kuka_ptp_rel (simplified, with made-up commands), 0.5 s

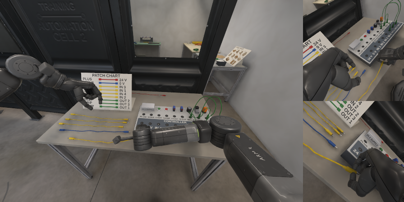R joints 76 11 -95 107 30 -88 92, 439 64 858, 9 1 -100, 99 11 9, 0, tips 17 35 106, 19 56 108, 6 45 63, -10 43 56, -22 42 51. L joints 93 68 -68 102 109 -73 11, 452 251 1101, -19 -29 -94, -85 53 0, 17, tips 15 -25 124, 15 -69 125, 6 -44 74, -10 -40 66, -21 -39 60. Torso joints 280. Base. Head 0 34. Camera 106 3 1384, 79 0 -61, 0 -100 0

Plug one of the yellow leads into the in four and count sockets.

R: PTP_REL {A1 7.72, A2 11.68, A3 0.20, A4 11.68, A5 -12.29, A6 19.00, A7 -9.70}
R: GRIP(0.0)
L: PTP_REL {A1 0.21, A2 0.01, A3 0.12, A4 -0.08, A5 0.12, A6 -0.23, A7 0.02}
SET_torso({t1 -1.6})
